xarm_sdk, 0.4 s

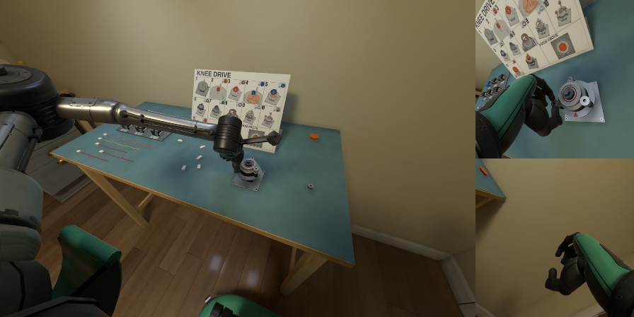R 453 -438 131, 62 -33 -71, 79 23 58, 15, tips 17 26 107, 17 68 108, 6 43 74, -10 40 66, -21 39 60. L 471 189 68, -1 1 -100, -91 -41 0, 3, tips 17 -34 106, 18 -60 107, 6 -43 68, -10 -41 60, -21 -40 55. Base. Head 22 36. Camera 137 32 446, 67 30 -68, 37 -93 -5
right.set_servo_cartesian([452.8, -438.3, 131.5, 141.0, 23.8, 88.1])
right.set_gripper_position(130)
right.move_thumb(16.8, 26.1, 106.7)
right.move_index(17.1, 68.2, 107.7)
right.move_middle(6.4, 43.4, 74.1)
right.move_ring(-9.8, 40.1, 66.2)
right.move_little(-21.0, 39.5, 59.9)
left.set_servo_cartesian([471.2, 189.2, 68.3, 179.8, 0.8, -65.5])
left.set_gripper_position(27)
left.move_thumb(16.9, -33.9, 105.7)
left.move_index(18.1, -60.4, 107.2)
left.move_middle(6.2, -43.5, 68.0)
left.move_ring(-9.7, -40.6, 60.0)
left.move_little(-20.9, -40.3, 54.7)
base.move(0.0, 0.0, 0.0)
head.move(22.0, 35.9)

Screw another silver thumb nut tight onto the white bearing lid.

right.set_servo_cartesian([453.5, -437.9, 131.8, 141.0, 23.8, 88.1])
right.set_gripper_position(128)
right.move_thumb(16.7, 26.5, 106.7)
right.move_index(17.0, 67.7, 107.6)
right.move_middle(6.4, 43.7, 73.5)
right.move_ring(-9.8, 40.0, 66.2)
right.move_little(-20.8, 39.5, 60.0)
left.set_servo_cartesian([474.9, 189.4, 67.2, 179.7, 0.8, -107.9])
left.set_gripper_position(0)
left.move_thumb(19.0, -48.5, 97.8)
left.move_index(21.1, -47.0, 99.3)
left.move_middle(6.2, -43.5, 64.1)
left.move_ring(-9.6, -41.7, 57.3)
left.move_little(-20.9, -40.4, 52.0)
